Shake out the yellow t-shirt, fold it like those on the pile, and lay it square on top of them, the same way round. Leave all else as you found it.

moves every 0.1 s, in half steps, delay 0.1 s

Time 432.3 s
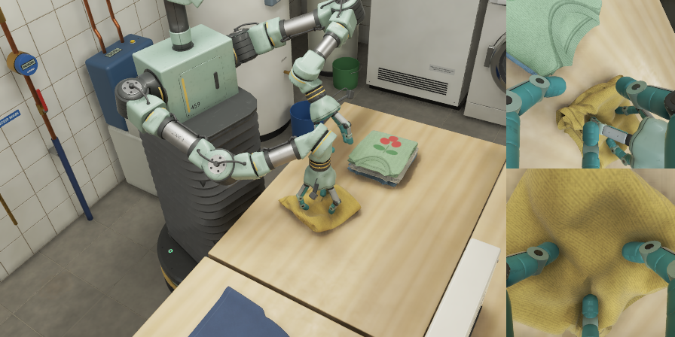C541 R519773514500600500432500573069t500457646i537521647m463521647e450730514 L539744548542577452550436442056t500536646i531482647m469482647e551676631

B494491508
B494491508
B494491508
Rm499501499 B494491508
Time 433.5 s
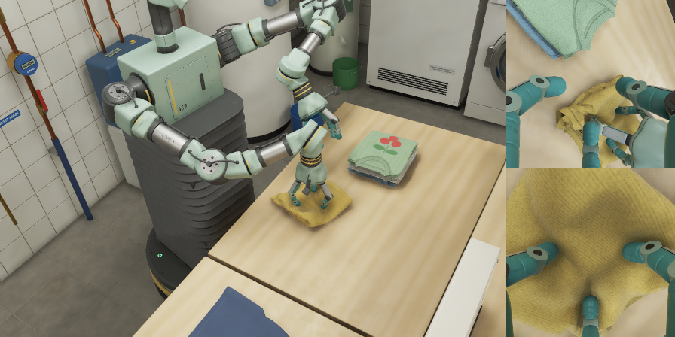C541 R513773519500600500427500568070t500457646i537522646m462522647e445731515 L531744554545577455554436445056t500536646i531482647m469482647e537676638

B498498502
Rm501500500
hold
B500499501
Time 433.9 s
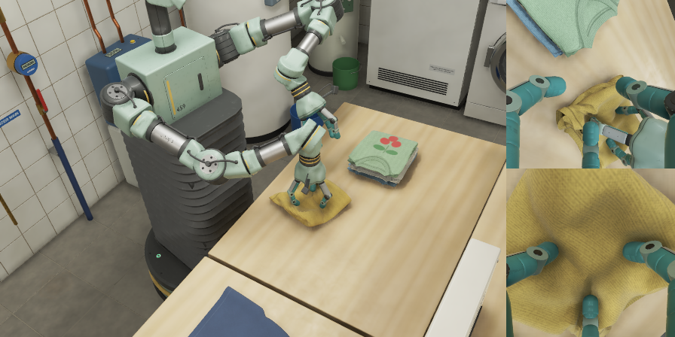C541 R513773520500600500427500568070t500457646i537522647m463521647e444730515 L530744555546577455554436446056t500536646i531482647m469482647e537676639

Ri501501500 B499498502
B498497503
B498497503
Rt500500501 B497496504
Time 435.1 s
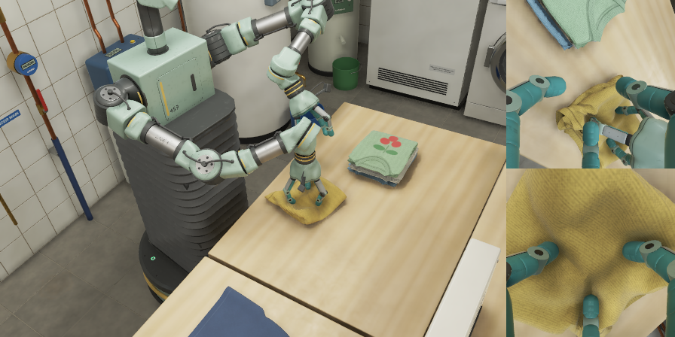C541 R510773523500600500424500565070t500457647i538521647m463522647e441730515 L526744558547577457556436448056t500536646i531482647m469482647e529676642

Ri500502500 B494491508
B494491509
B494491509
Rm500500501 B494491509
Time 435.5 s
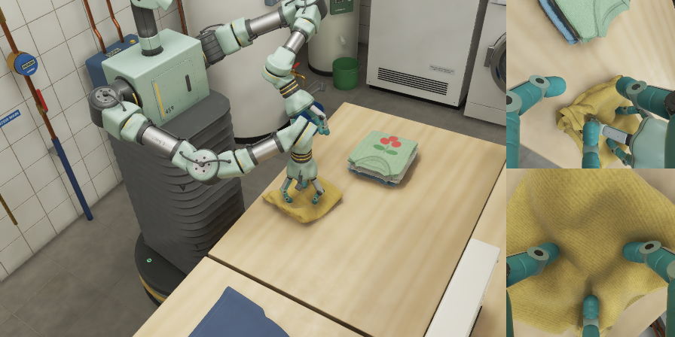C541 R507773525500600500422500563070t500458646i537522647m463522647e439730515 L522744560548577458558436449056t500536646i531482647m469482647e522676645

Rt500499501 B494491508
B494491508
B494491508
Rm500500499 B494491508
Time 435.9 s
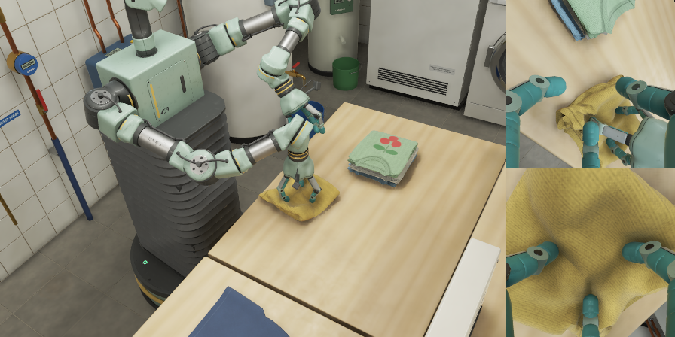C541 R505773526500600500421500561070t500457647i537522646m463522647e437730515 L519744562549577459559436450056t500536646i531482647m469482647e518676646

Ri501501501 B495492508
Rt500501500i502501501 B495493507
B495493507
B495493506
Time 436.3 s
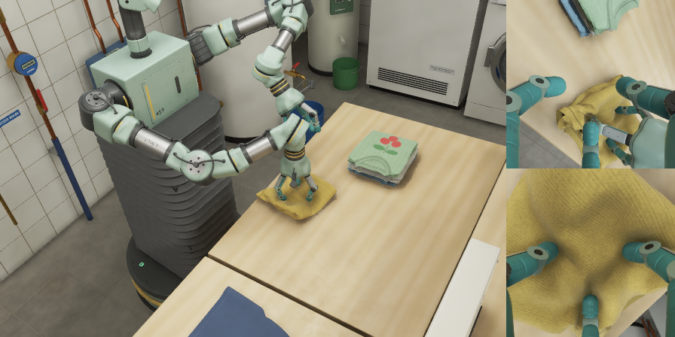C541 R503773527500600500420500560070t500456647i537521647m463521646e435731515 L516744564550577460560436452056t500536646i531482647m469482647e513676648

B496493506
Rt500501499 B496494505
R496500500i501503500 B497495505
B497496504
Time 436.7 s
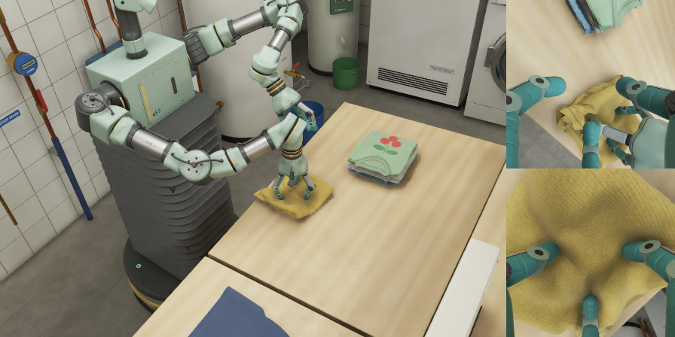C541 R500773529500600500419500558069t500457647i537521647m463521646e433730515 L513744565551577461561436453056t500536646i531482647m469482647e508676650

B498497503
B498498502
B499498502
hold
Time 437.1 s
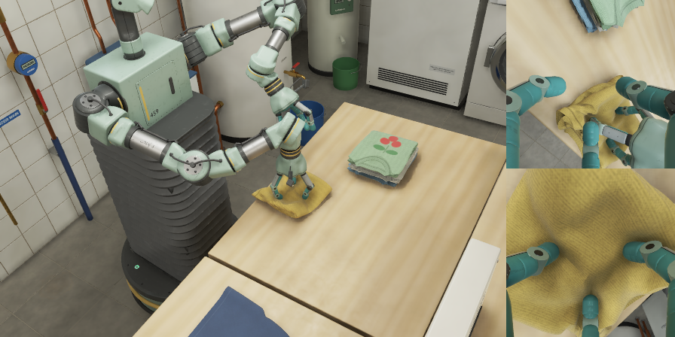C541 R500773529500600500418500557070t500458646i538522647m463521646e433730515 L512744566551577462561436454056t500536646i531482647m469482647e507676650

Rt500499501
B499499501
Rm500501501 B498497503
Ri501501501 B497496504
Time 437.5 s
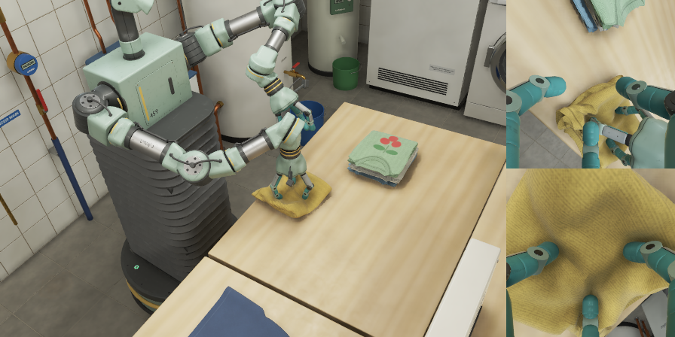C541 R500773529500600500418500557070t500457647i538522646m463521646e432730515 L512744566551577462561436454056t500536646i531482647m469482647e506676650

B496495505
B496493506
Ri501501500 B495492507
Rm499500500 B495492508
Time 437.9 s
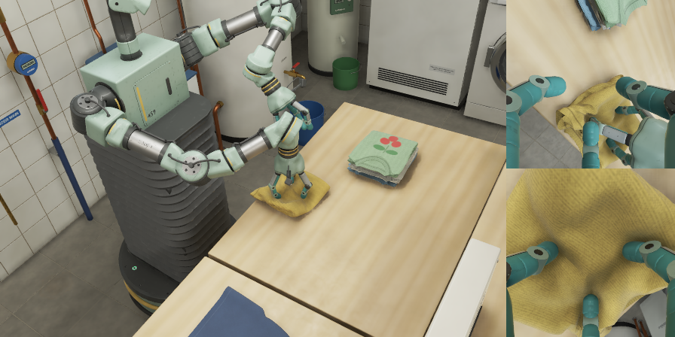C541 R498773530500600500417500556070t500456647i537521647m463522647e431730515 L510744568552577462562436455056t500536646i531482647m469482647e503676651

Rt500501499 B494492508
B494491508
B494492508
B495492507
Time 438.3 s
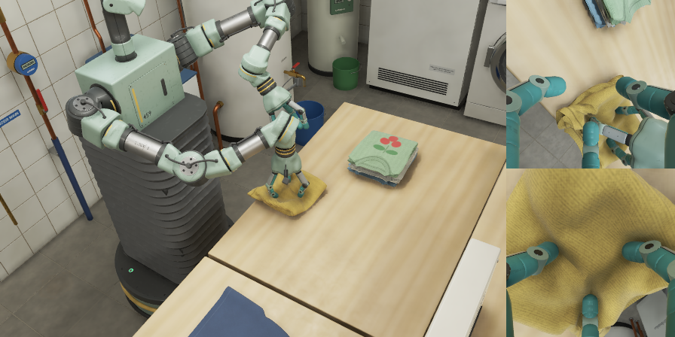C541 R496773532500600500416500554070t500457646i537521646m462521647e429731515 L507744569553577464563436456056t500536646i531482647m469482647e498676653

Rm500501499 B496493506
B496494506
Ri501502501 B497495505
Rt500500501m500501500 B498497503
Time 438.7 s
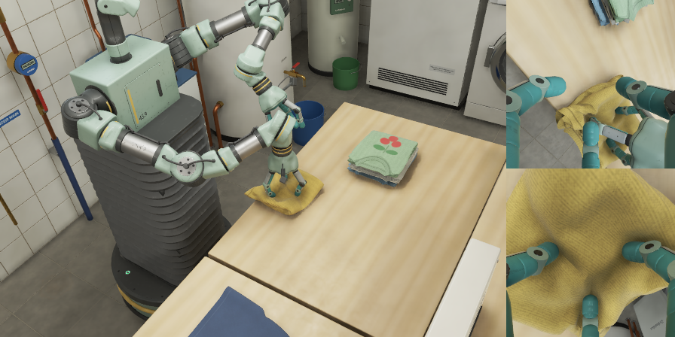C541 R494773533500600500415500552070t500457646i537521646m463521646e428731515 L504744570554577465564436457056t500536646i531482647m469482647e494676654

B499498502
Ri501502500
hold
hold
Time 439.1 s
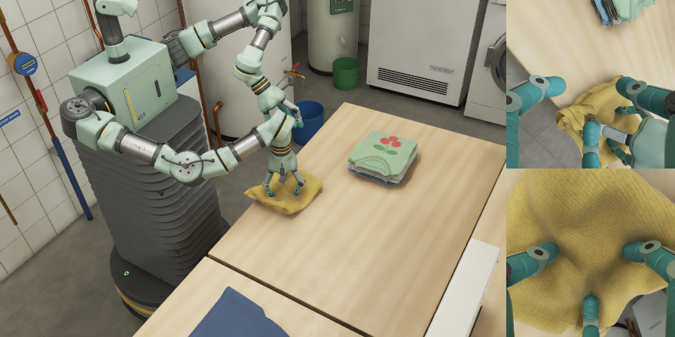C541 R493773533500600500414500552070t500457647i537521647m463522646e427730515 L503744571554577465564436458056t500536646i531482647m469482647e492676654

R496490500500500500500t500506499i496498500m504498500 L499496502497502501500t500504500i504498500m497498500
R496484500 L501496503497504503500
R496476498i496498500m504497500 L502494505494506504500m497498500
R496472498t500504500i496498500m504497500 L502494505493506506500
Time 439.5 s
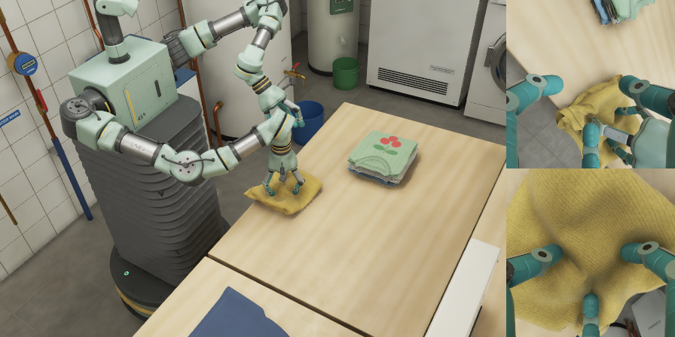C541 R493772533500600500414500551063t500462646i535520647m466520646e427730514 L504744571552577463564436458062t500540646i534481647m466481647e492677656

R498470499t500500501i499499500m501499500 L504494506491506505500
R498470499t500505499i493496498m506496499 L505494504491508505500
R498472499t500510497i487492496m513493496 L507494505491508507500
R496472498t500502500i498499500m502499500 L509496506490510509500
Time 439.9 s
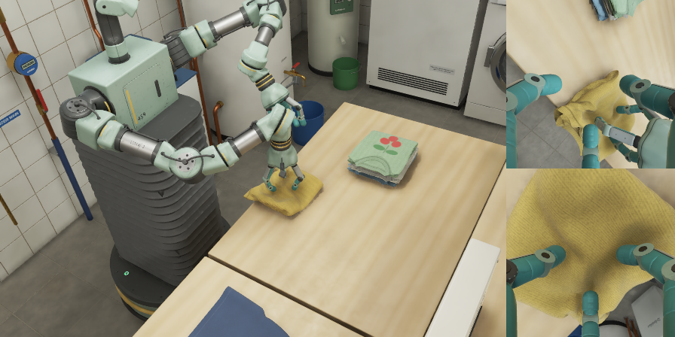C541 R493767533500600500414500552052t500466646i530517646m470517646e428727514 L505743572548577457565436458064t500540646i535480647m465480647e492680662

R496476498t500497502i503502502m497502502 L508496507488510508500
R498478499 L506496507488510508500
R502484496500502500500t500498500 L508494507488510508500
R505490493 L508492507488510508500
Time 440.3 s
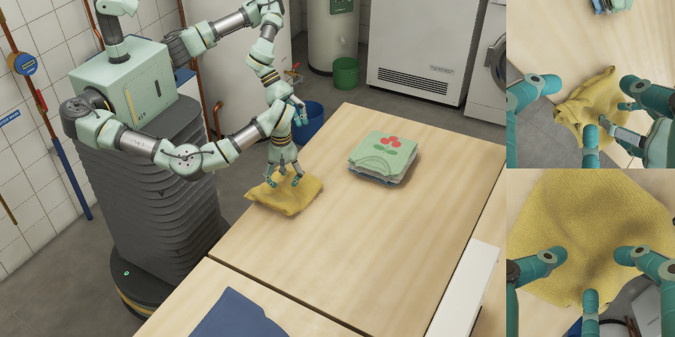C541 R494763533500600500414500552052t500465647i530517647m470517647e429723513 L506743573541576449566437459064t500540646i535480647m465480647e490684670

R512494487500504500500 L510492506488512508500
R519496484501506498500 L509494506487512510500
R523496481501508498500 L509494506487512510500
R521496480 L509494506487510510500
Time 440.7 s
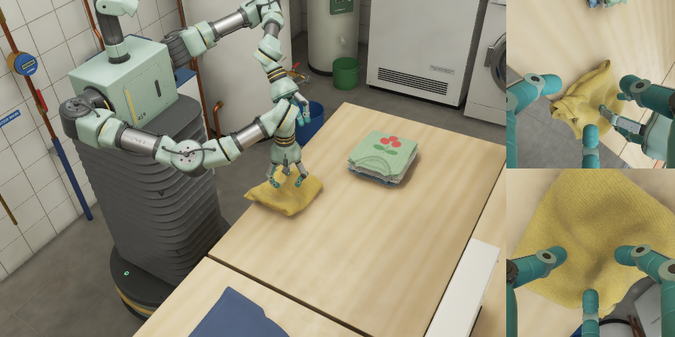C541 R497763531500600500416500554053t500465646i530517647m470517647e430722515 L508742574533574441566438459064t500540646i535480647m465480647e488688677

R514496486500504500500 L509494506487510510500
R506500491498504499500 L509494506488510508500
R501504498 L509496506488512508500
R498510499 L509496506488510508500
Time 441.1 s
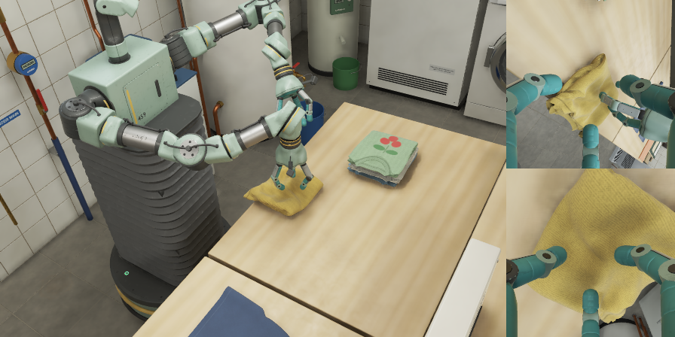C541 R500763528500600500418500557053t500465646i530517647m470517647e432719519 L510741575524571434567438459064t500540646i535480647m465480647e486691683

R498514499 L508496507488510508500
R497518501 L508494507488510508500
R496516500 L509494506489510506500
R496516500 L509494506491508507500
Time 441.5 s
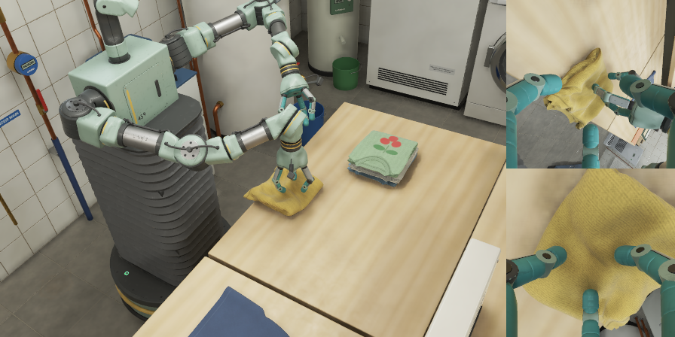C541 R501767528500600500418500557053t500465646i530517647m470517647e432721520 L512741576515566427568439459064t500540646i535480647m465480647e484694687

R496516498 L507496505491506507500
R494518498 L502494505491506505500
R496516498 L502496505491506505500
R496514498 L503496503494506504500
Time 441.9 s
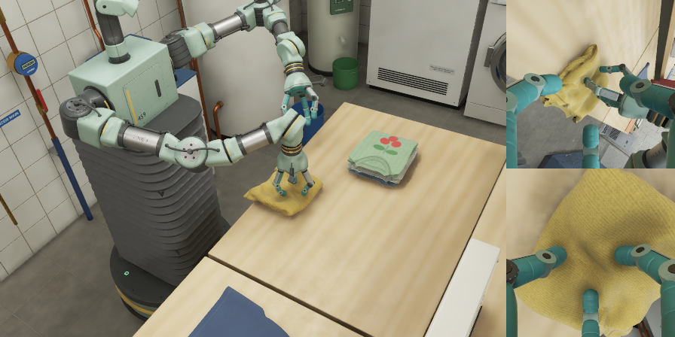C541 R501770528500600500418500557053t500465646i530517647m470517647e431722520 L513740577510563423568439460064t500540646i535480647m465480647e484696688

hold
R494502500
hold
hold
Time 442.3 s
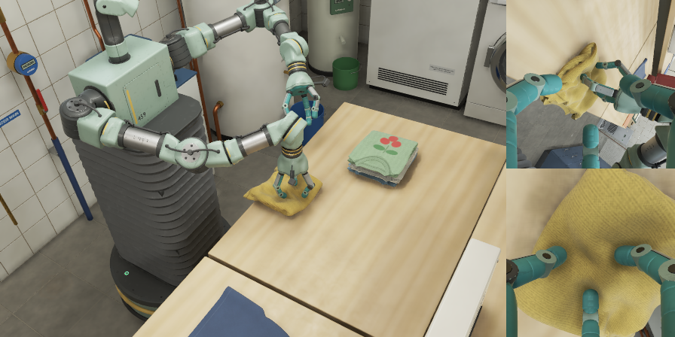C541 R501771528500600500418500557053t500465646i530517647m470517647e431723520 L514740577508561421569439459064t500540646i535480647m465480647e483697689

Rm500500499
R496498500
hold
R496500500m499501500
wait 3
Rm499500501
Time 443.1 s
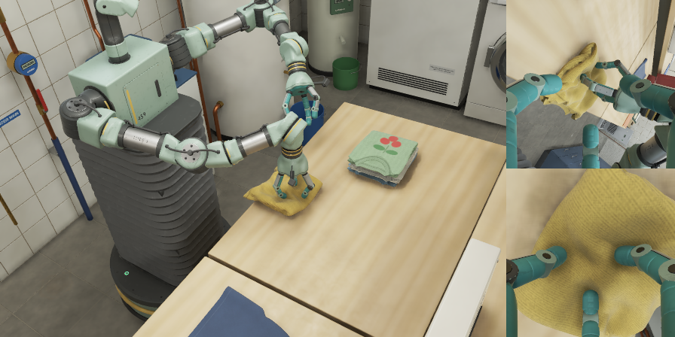C541 R501772528500600500418500557053t500465646i530517647m469517646e431724520 L514740577508561422569440459064t500540646i535480647m465480647e483697689

R496500500
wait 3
R494500500500498500500i501500500
R494500500500496500500
R494498500501492498500
R496498500501490498500
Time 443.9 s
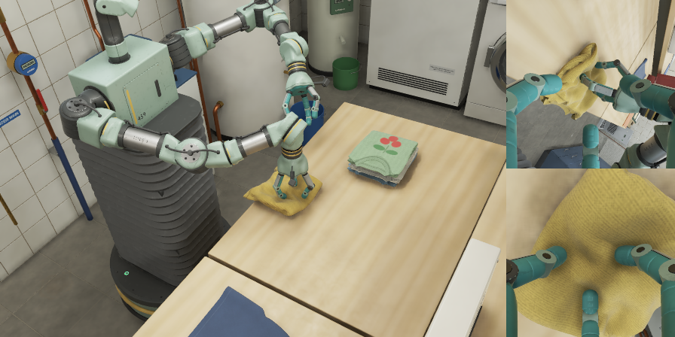C541 R501772528500600500417500556053t500465646i530518647m470517646e431724520 L514740577508561422569440459064t500540646i535480647m465480647e483697689

R496500500500488500500m500501501
R496500500500488500500
R494500500500488500500i501500499m500502501
R494500500500490500500
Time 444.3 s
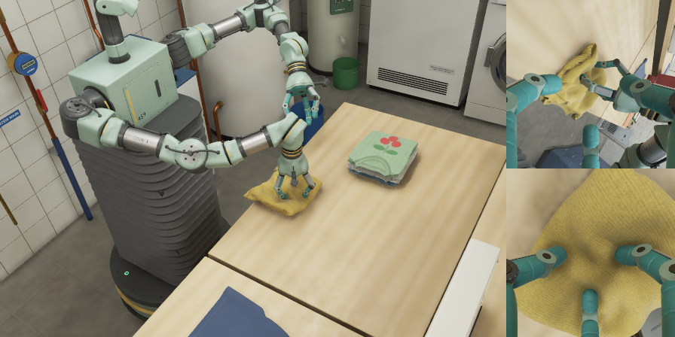C541 R501772528500600500413500550053t500465646i531518647m470516647e431724520 L514740577508561422569440459064t500540646i535480647m465480647e483697689

R494500498500492500500
hold
Ri500499501m499503501
hold
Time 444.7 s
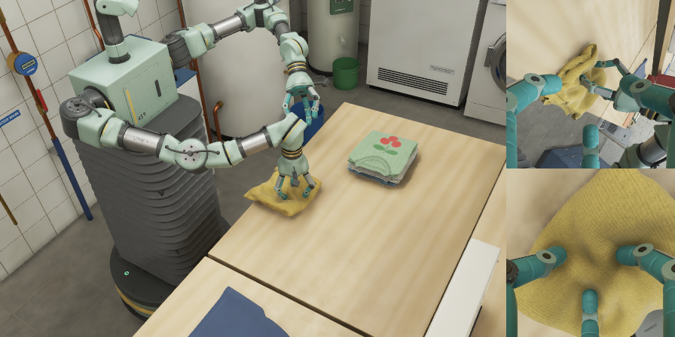C541 R501772528500600501411500546054t500465646i531518646m470517647e431724520 L514740577508561422569440459064t500540646i535480647m465480647e483697689

hold
Rm499503500
Ri500499500 B498500500
B496500500
Rm500503500 B494500500
B492500500
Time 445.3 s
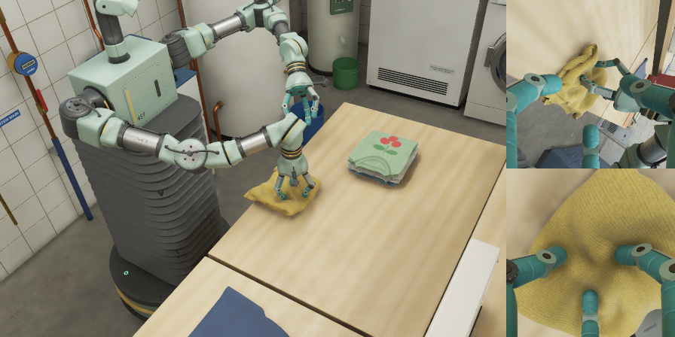C541 R500772528500600501411500546053t500465646i531517647m470517646e431724520 L513740578508562422569440459064t500540646i535480647m465480647e483697689

B491500500
Ri499501500m499503501 B490500500
B490500500
B490500500
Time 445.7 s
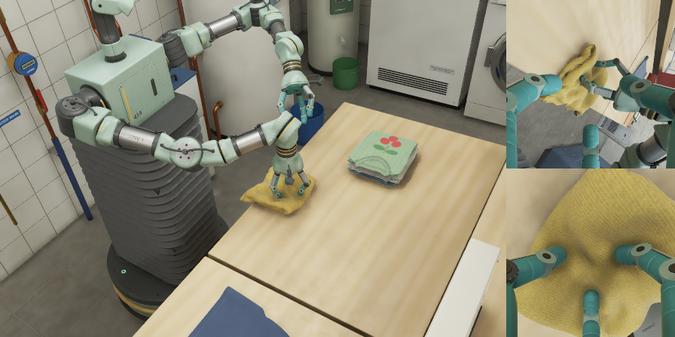C541 R497772531500600501411500546053t500465646i530517647m470518646e427724522 L510740580508561422569439459064t500540646i535480647m465480647e480697691

B491500500
Rm499502501 B492500500
B494500500
Rm499501501 B496500500
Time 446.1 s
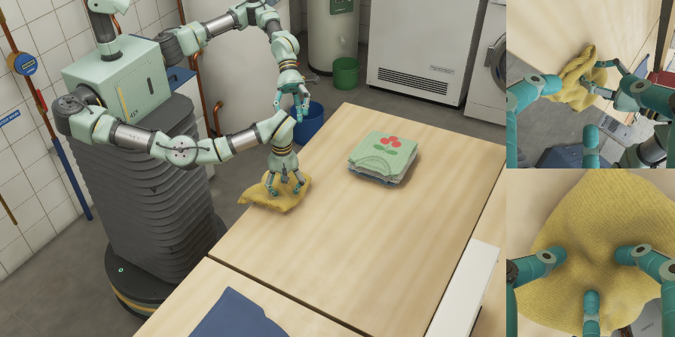C541 R493772533500600501411500546054t500465646i530517647m470518647e424724525 L506740582508561422569439459064t500540646i535480647m465480647e476697694

hold
hold
R496498500
hold
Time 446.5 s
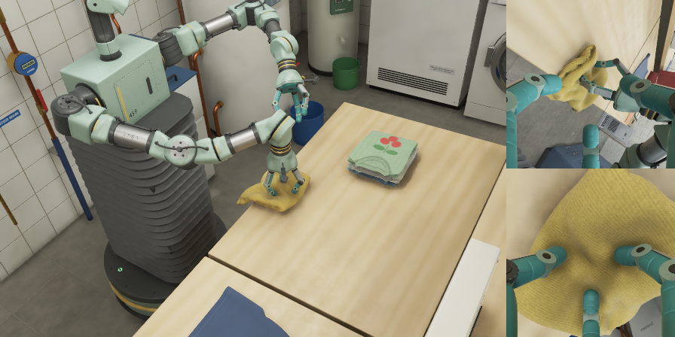C541 R493772533500600501411500546053t500465646i530517647m470518647e423724525 L506740582508562422569440459064t500540646i535480647m465480647e476697694

Rm498501500
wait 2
Ri500501501 L494498498499500502500
L490502492497500503500
Rm498500501 L484508487493500506500
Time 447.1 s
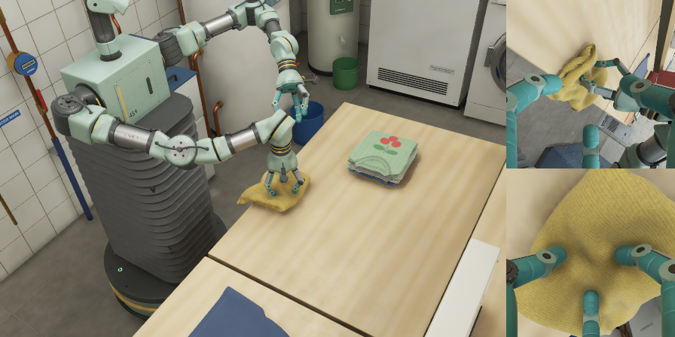C541 R493772533500600501411500546054t500465646i530518647m470518646e423724525 L506740582507561421569440460064t500540646i535480647m465480647e476697694

Ri501500500 L476514479490500509500
L470518477488500513500
L464522472484498517500
L459524468483498521500e509536489
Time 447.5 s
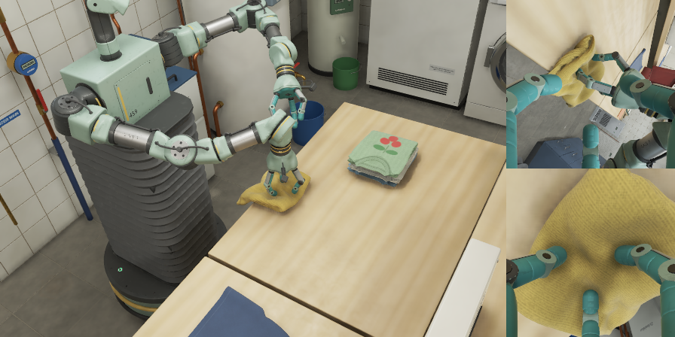C541 R493772533500600501411500546054t500465646i530517647m469518647e423724525 L502743578504557418573442463064t500540646i535480647m465480647e476699693

Re502498505 L453526466479496524500e506544490
Ri500501499 L450528464478494528500e506548491
L446528467475492531500e503550493
L446528469473490534500e501556492
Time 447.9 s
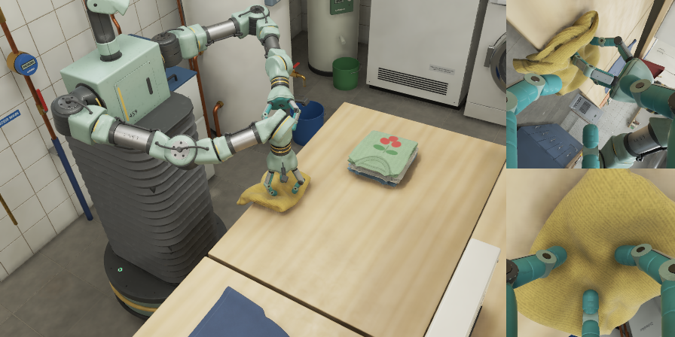C541 R493772533500600501411500546054t500465646i530518646m470518647e423724525 L494748572498546411582450473064t500540646i535480647m465480647e477706692

L447528472473486539500e498560495
Rm499500500 L449528477473482541500
L451528482472480543500
Ri500500501 L455528488474478543500
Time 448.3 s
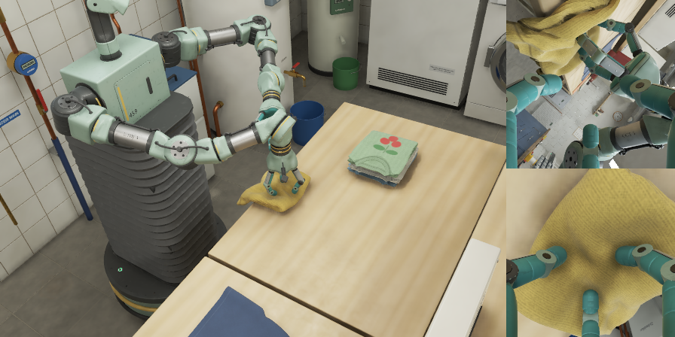C541 R493772533500600501411500546054t500465646i530518646m470518647e423724525 L486753568497530405594468488064t500540646i535480647m465480647e477715691

L461528495476474544500
L466528499477472545500
L472530506477470545500
L477532514480470544500
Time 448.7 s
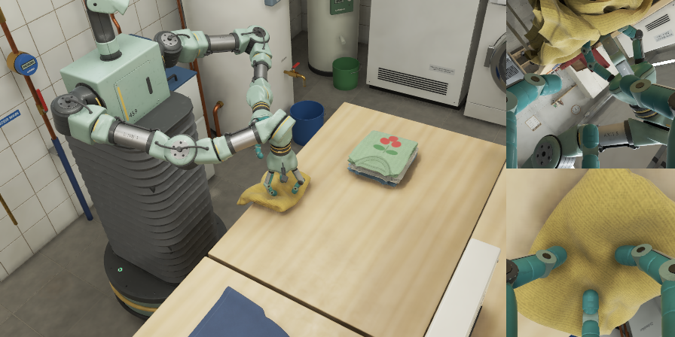C541 R493772533500600501411500546054t500465646i530518647m470517646e423724525 L480759567507515401600495506064t500540646i535480647m465480647e474726692

Rm499501501 L483534521483468543500e466562514
L485536526486468540500e466556514
L488538530488468536500e465552516
L489536532491468533500e468542515
